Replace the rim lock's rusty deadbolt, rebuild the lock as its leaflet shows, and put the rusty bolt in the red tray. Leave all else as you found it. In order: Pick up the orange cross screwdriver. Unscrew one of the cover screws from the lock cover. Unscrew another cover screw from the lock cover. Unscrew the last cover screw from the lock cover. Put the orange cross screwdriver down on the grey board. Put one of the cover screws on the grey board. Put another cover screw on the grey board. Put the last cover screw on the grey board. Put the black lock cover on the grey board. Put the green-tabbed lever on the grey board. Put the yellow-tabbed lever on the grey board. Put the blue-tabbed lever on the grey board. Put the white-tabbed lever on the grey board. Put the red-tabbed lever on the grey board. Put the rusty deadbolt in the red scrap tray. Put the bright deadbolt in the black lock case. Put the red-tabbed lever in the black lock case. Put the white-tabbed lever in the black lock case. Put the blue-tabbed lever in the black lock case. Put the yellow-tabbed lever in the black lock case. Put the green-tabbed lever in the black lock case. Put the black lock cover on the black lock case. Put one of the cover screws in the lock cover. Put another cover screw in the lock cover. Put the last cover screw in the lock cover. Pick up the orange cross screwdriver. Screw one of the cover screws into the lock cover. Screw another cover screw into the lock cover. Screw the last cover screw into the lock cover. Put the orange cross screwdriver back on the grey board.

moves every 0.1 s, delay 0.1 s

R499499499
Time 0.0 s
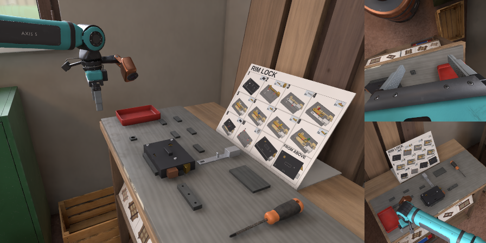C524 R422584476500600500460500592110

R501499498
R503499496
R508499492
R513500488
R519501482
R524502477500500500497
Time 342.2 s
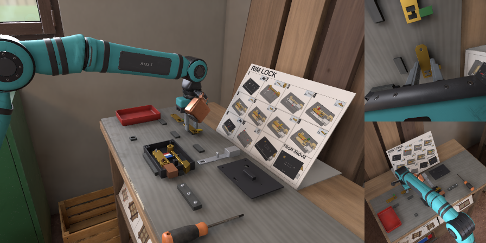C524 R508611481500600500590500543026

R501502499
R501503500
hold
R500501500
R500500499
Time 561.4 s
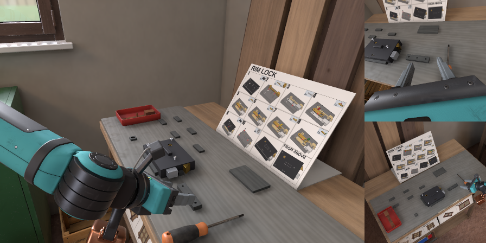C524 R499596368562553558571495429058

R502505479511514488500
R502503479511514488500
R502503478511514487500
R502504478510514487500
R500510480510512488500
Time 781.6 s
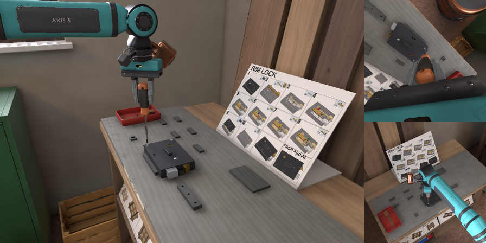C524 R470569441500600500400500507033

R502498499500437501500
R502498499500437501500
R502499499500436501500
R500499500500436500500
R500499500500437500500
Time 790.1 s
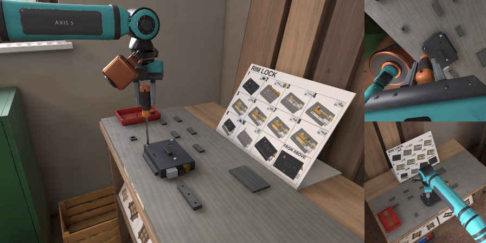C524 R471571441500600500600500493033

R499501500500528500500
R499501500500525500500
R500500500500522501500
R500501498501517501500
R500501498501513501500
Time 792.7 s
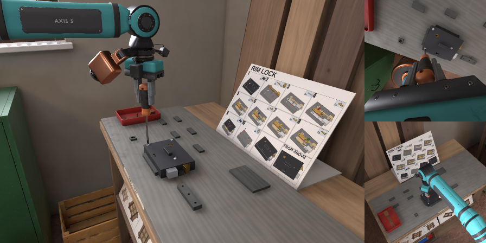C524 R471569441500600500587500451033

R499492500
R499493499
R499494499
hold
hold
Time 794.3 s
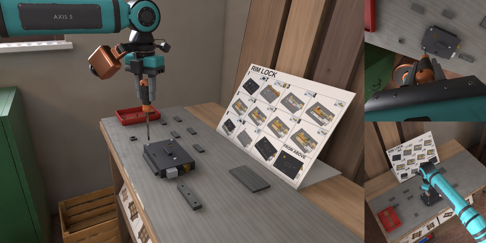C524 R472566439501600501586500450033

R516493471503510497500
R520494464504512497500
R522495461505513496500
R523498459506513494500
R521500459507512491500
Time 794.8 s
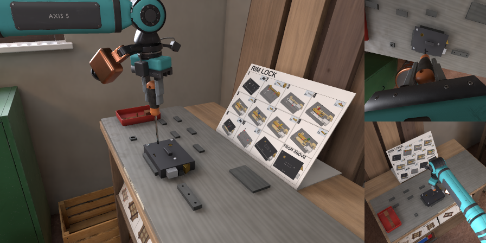C524 R480564426505600506578500437033

R519501458509511489500
R518501458510511488500
R518502459510511488500
R517504460510511488500
R514506461510509487500
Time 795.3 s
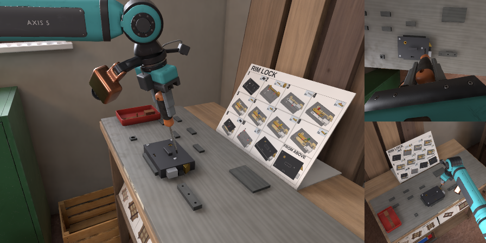C524 R490565408521596518565500424033

R511509463510508486500
R508513464510506485500
R505515465510505484500
R503516466509504484500
R500517467509504483500
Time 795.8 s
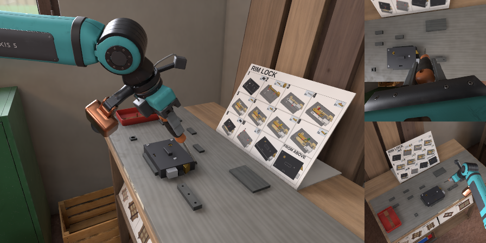C524 R495570392543586529557500418033

R501516467509504484500
R501517465510504484500
R502518465510504484500
R502520465510504484500
R503521469509504483500
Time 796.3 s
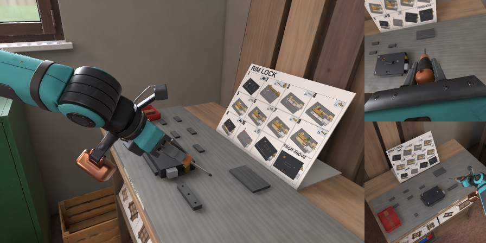C524 R497578377563567538552500414033

R505521471509503483500
R506522476508503483500
R506522478508503483500
R504523480509503483500
R503523479509503483500
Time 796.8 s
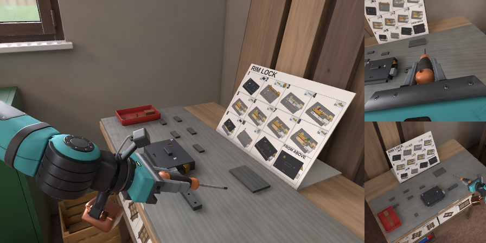C524 R500588365579543543548499412033

R502522479509503483500
R503522480508503483500
R502522484507503485500
R503524487506502488500
R502523492504501491500
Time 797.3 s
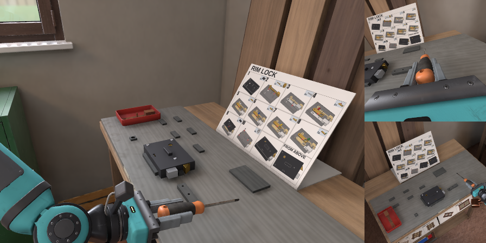C524 R501598356589516543544500410033

R502522495503500494500
R502517499502500496500
R501510501
R500504501
R499500501
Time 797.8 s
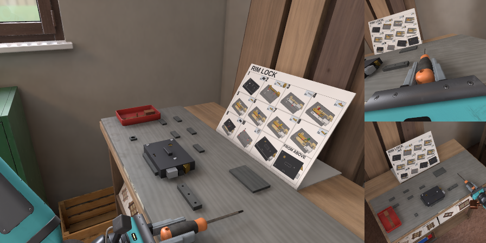C524 R503607354590506543543500410033

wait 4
R499498501
hold
hold
hold
R499500501
R499502501
R500504500
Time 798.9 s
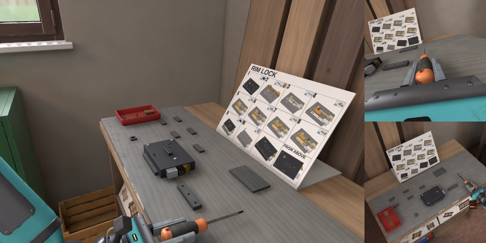C524 R503608354590506543543500410033

R500504500
R500504500
R499502501
hold
hold
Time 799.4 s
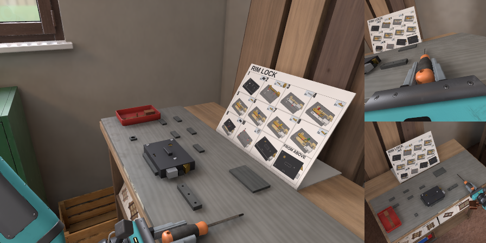C524 R503610354590506543543500410033

hold
R499499501500500499514
R499499501500500499507
hold
hold
R499499500500500500512
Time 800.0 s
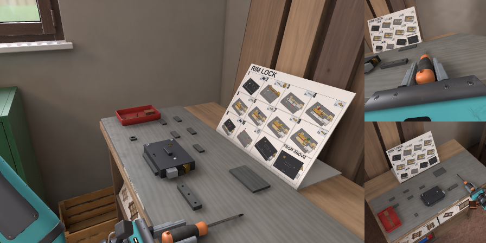C524 R503610354590505543543500410040

hold
hold
hold
R499498500500500500510
hold
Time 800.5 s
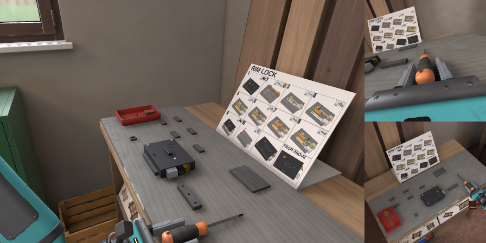C524 R503611354590505543543500410061

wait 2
R498498501500500501500
R498498501499500502500
R498498500498500505500
R498498500496500508504
R498497500495500511500
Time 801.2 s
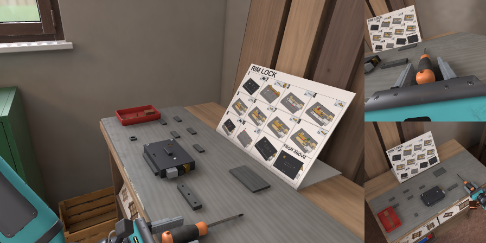C524 R503610354590508543543500410062

R497497500493500513500
R497497499492500516500
R498498499492500518500
R498497499491500518500
R498498500491500518500
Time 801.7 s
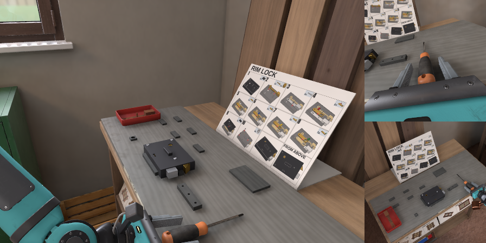C524 R503610354586531542544500410066

R497498500491500518503
R497497501491500519500
R497498500491501519495
R498499500491501519500
R498500499491500519500
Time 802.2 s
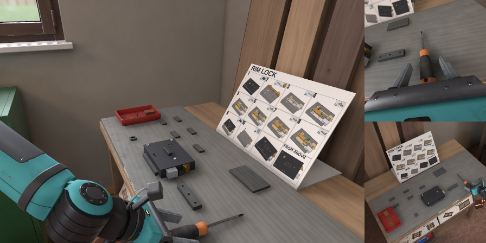C524 R502610354573559536544500410064

R498500499491500519500
R497501499491500519500
R497501500491500518500
R498501500491500518500
R499502500491500518503
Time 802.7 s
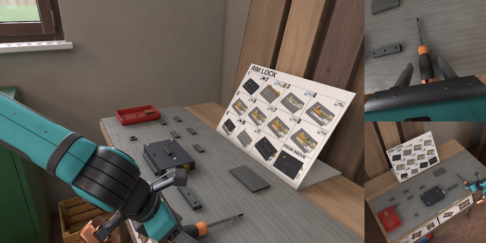C524 R501610354553581526543500410064

R499502499491500519500
R498502499491500519493
R498502499491500519500
R498502500491500518491
R498503500491500518500
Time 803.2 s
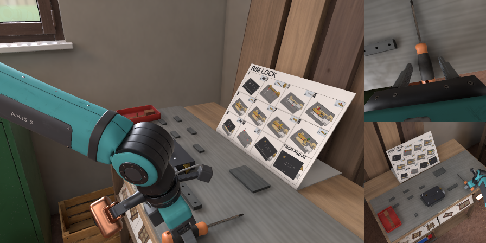C524 R501612353527595514543500410067

R498503500492500516500
R498503500493500514500
R498502500495500511500
R499501500496500508500
R499500501498500505500
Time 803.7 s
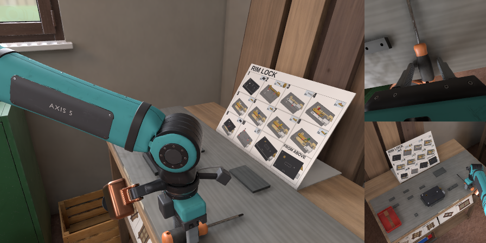C524 R500613353504600502543500410058

R499499501499500502503
hold
R499499500500500500497
hold
hold
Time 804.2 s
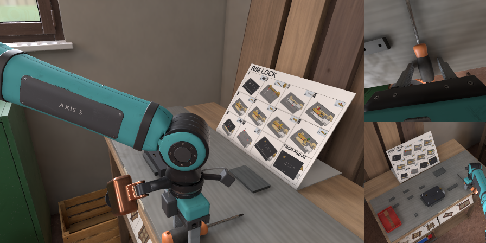C524 R501614353500600500543500410056

hold
hold
R498499501500500500460
R498499501500500500460
R499499501500500500465
R499498500
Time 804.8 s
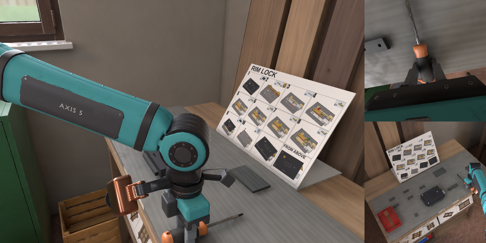C524 R500614353500600500543500410033

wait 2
R500496501500499500500
R501492502500498500500
R503486503500496500500
R505482503500495499500
R507481503500491499500
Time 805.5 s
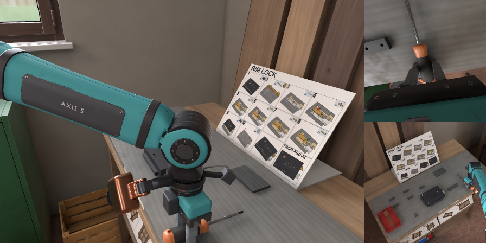C524 R501612353499600500545500411033

R508483504500487499500
R510489504500483500500
R512493504500480500500
R513496503500479500500
R514496503500479499500
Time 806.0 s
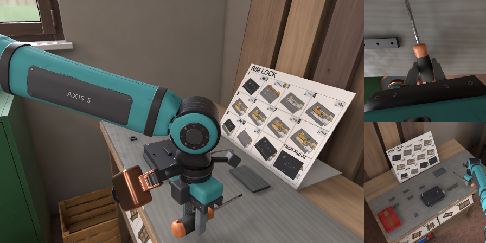C524 R505606355500600500563500422033

R513496503500479499500
R513496504500479499500
R512496504500479499500
R513496504500479499500
R513497504500479500500
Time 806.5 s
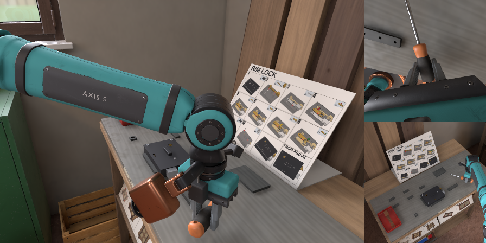C524 R512605356500600500584500446033

R513497504500478500500
R512496504500478500500
R512496504500479499500
R512496504500479499500
R512497504500479499500
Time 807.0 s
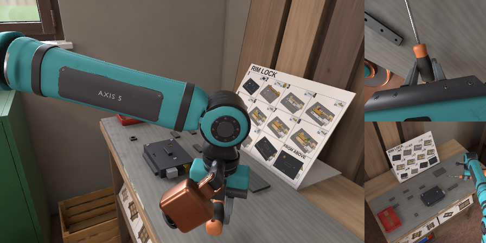C524 R518604358500600500597500477033

R512497504500479500500
R512496504500479500500
R513497504500479500500
R513497505500478499500
R512497505500478499500
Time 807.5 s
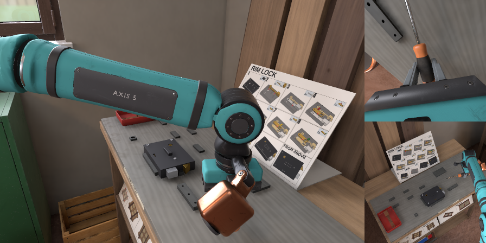C524 R524604359500600500599500510033

R512497505500479499500
R512497505500479500500
R512499505500479500500
R512499504500479500500
R512499504500479499500
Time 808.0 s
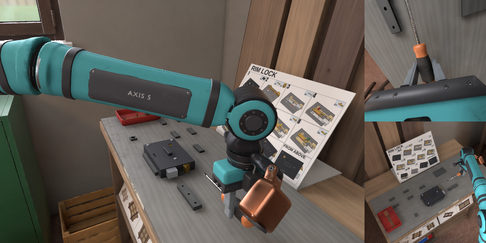C524 R530604361500600500591500542033

R512499504500479499500
R513499504500478499500
R513499504500478500500
R513499504500479500500
R513500505500479500500
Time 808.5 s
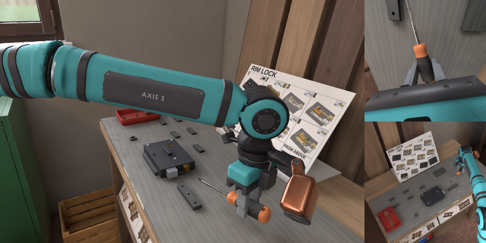C524 R536604363500600500572500570033

R512500505500479500500
R512500505500479500500
R513499505501479500500
R513500504501479500500
R514500504500478499500
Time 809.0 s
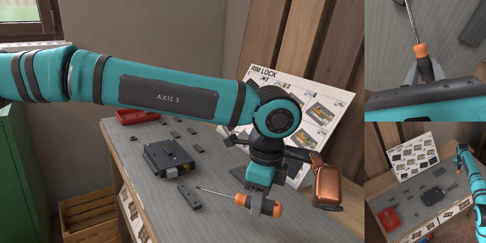C524 R542604365500600500545500589033

R513500504500478499500
R512500505500479499500
R512501505500479500500
R512501504500479500500
R513500504500479500500
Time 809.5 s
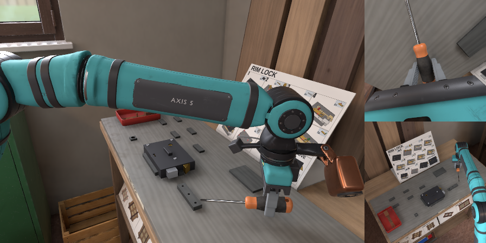C524 R548605367500600500514500599033

R513500503500479500500
R513500503500479500500
R513500503500479500500
R512501503500480500500
R510504503500482500500
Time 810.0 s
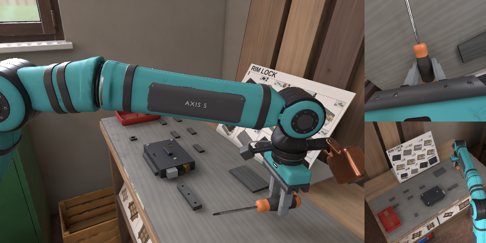C524 R554606368500600500481500598033

R508509503500486500500
R506513503500489500500
R504513502500493500500
R502509501500496500500
R500504501
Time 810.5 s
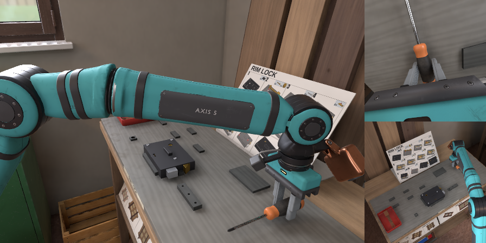C524 R558611369500600500460500592033

R499501501500499500500
hold
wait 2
R499499500
R499500500
R499501500
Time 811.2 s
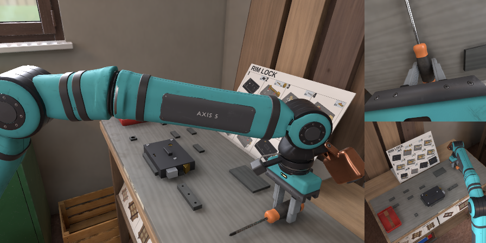C524 R559613370500600500458500591033

R499502500
hold
hold
hold
R499499501500500500514
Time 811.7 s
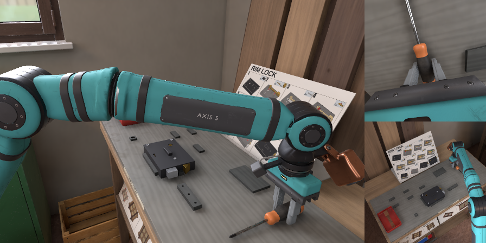C524 R559614369500600500458500591033

R499499501500500500509
hold
hold
R499498500500500499512
hold
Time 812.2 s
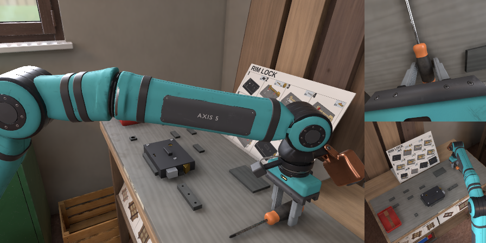C524 R559614370500600500458500591042

hold
hold
R499498501500500500510
hold
hold
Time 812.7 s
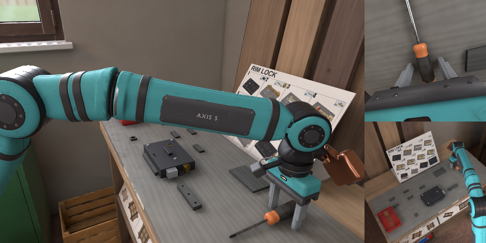C524 R559614369500600500458500591064

hold
R498495500
R498491500500500500503
R497484499
R497476499500500500503
R497467498
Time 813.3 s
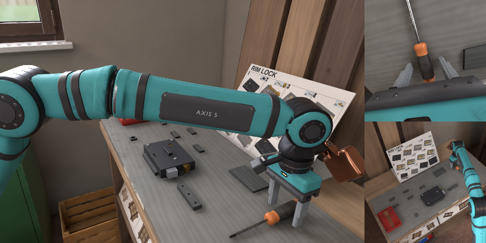C524 R558611369500600500458500591070

R496459498
R490453496
R484449493500500500505
R479447492
R477447491
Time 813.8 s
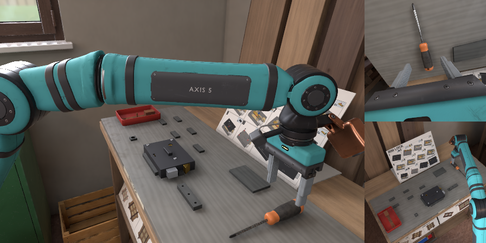C524 R555592367500600500458500591075

R477448491
R477449489500500500504
R478452488
R479456488
R481463490
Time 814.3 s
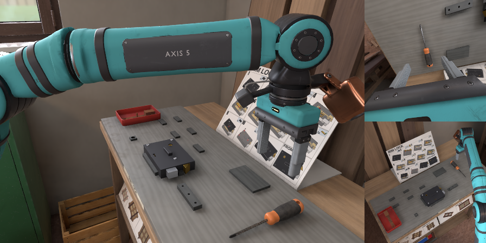C524 R546570362500600501458500591079

R484469493
R488477496
R493484497
R496491499
hold
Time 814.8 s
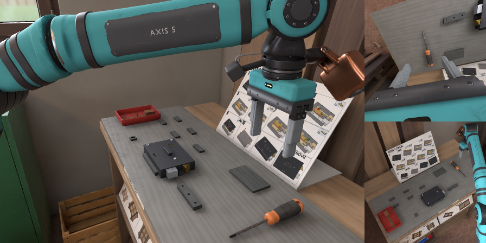C524 R540560359500600501459500591079

hold
hold
hold
hold
hold
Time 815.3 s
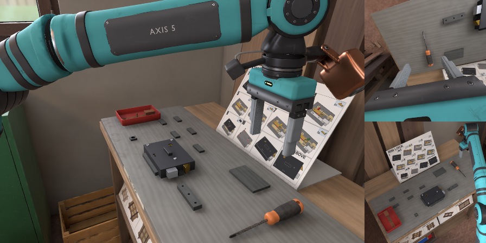C524 R540559359500600500458500591079

hold
hold
hold
